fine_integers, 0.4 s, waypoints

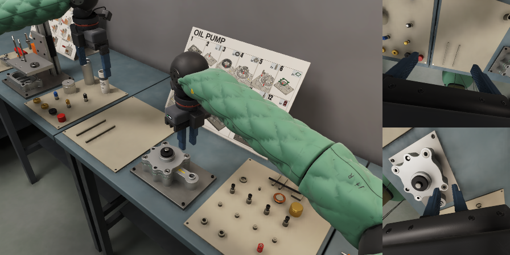R 712 0 879, 0 0 -100, 98 -20 0, 24. L 698 360 983, -1 0 -100, 0 -100 0, 110. Base. Camera 251 -380 1388, 62 50 -61, 64 -77 3
71249,11,87870,-24335,-19803,-27,2447,69841,36017,98293,-31379,-34,85,10985,0,0,0

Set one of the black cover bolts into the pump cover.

71860,-11768,87020,-22555,-21828,44,2447,69858,36057,98260,-31388,-37,87,10985,1,2,-4
